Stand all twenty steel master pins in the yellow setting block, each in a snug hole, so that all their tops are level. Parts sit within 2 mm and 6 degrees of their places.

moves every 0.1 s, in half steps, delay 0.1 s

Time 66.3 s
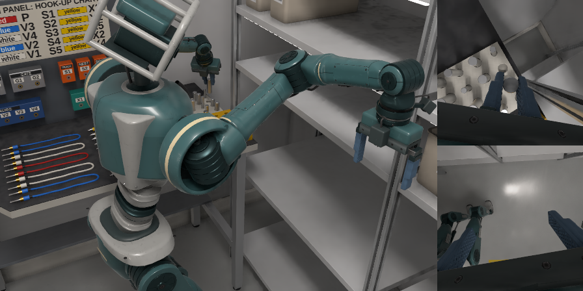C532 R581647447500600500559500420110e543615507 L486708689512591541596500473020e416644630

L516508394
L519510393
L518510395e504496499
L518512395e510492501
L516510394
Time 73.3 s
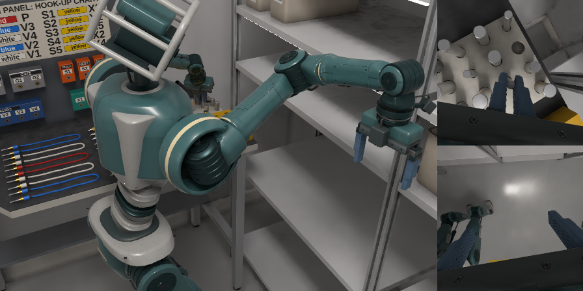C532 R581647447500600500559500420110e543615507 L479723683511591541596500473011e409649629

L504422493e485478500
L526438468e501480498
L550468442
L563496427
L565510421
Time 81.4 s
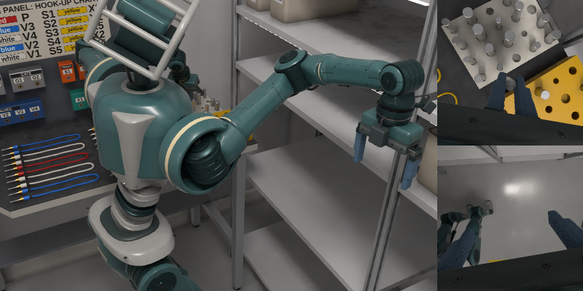C532 R581647447500600500559500420110e543615507 L466709654512590542596500473014e386646622

L517510399
L517510399
L512512408
L512508422
L510506445
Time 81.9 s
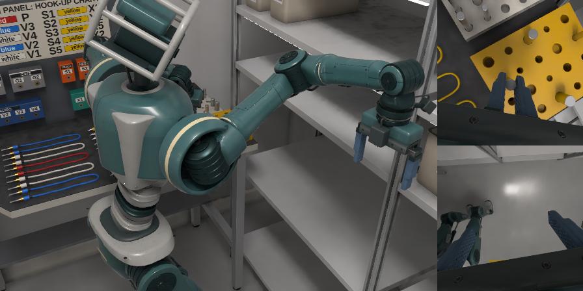C532 R581647447500600500559500420110e543615507 L471712627512590541596500473014e394646625

L506502464
L503500482
hold
hold
hold
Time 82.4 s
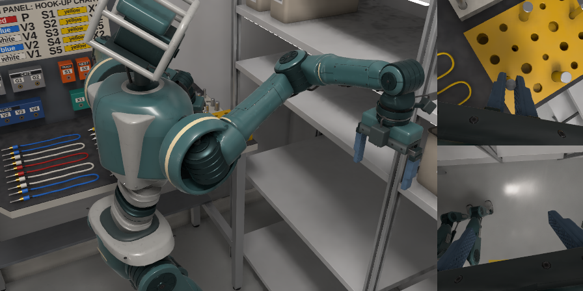C532 R581647447500600500559500420110e543615507 L472713618512590541596500473014e399647627

L500506500
L500510500
L500510500
L499510502
L498510499
L498512499
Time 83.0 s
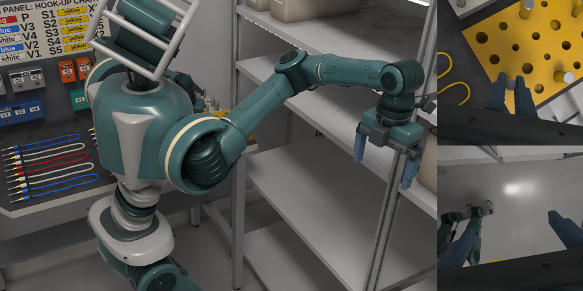C532 R581647447500600500559500420110e543615507 L472715618512590541596500473014e399648627

L500520500
L500528500
L500530500e514502502
L500524500500500500514
L500512500500500500512
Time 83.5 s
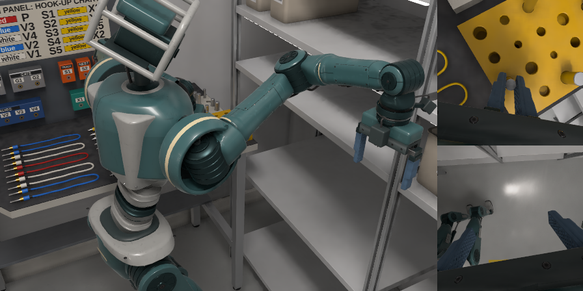C532 R581647447500600500559500420110e543615507 L472721618512590541596500473014e401649627

hold
hold
L500500500
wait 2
L500486500
L502468501
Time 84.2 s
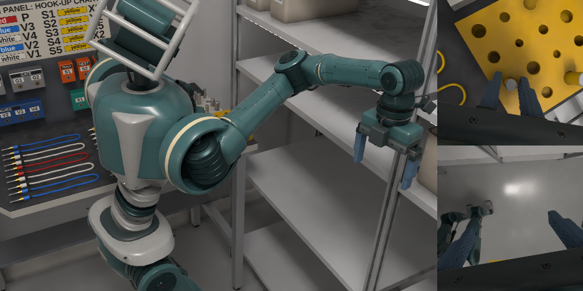C532 R581647447500600500559500420110e543615507 L472723618512590541596500473026e402649628

L498442506
L491428516
L476454545
L464492575
L457512590
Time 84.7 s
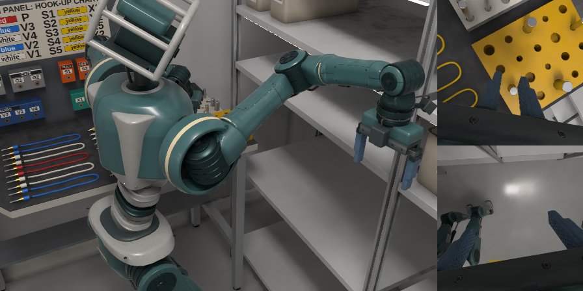C532 R581647447500600500559500420110e543615507 L469710625512590541596500473026e393646625

L457520592
L459524590
L460524588
L463520579
L466516565
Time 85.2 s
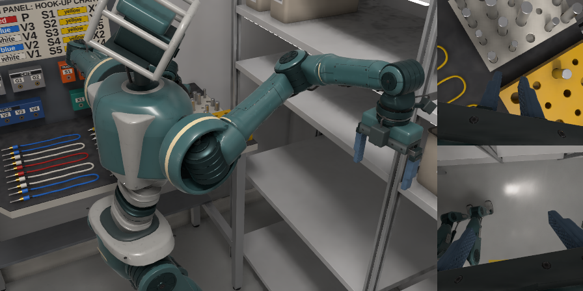C532 R581647447500600500559500420110e543615507 L457716650512591541596500473026e379647618

L476510545
L485506529
L494502515
hold
hold
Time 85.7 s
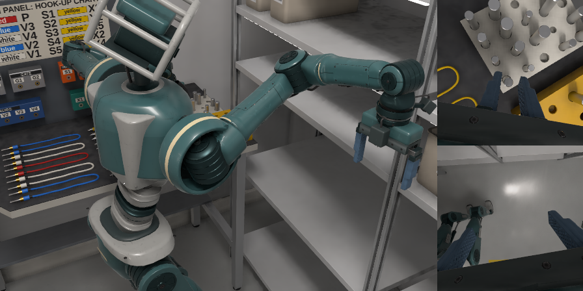C532 R581647447500600500559500420110e543615507 L452718659512590541596500473026e377647616

hold
L499516498
L499534498
L500538500
L500532500
L501518498
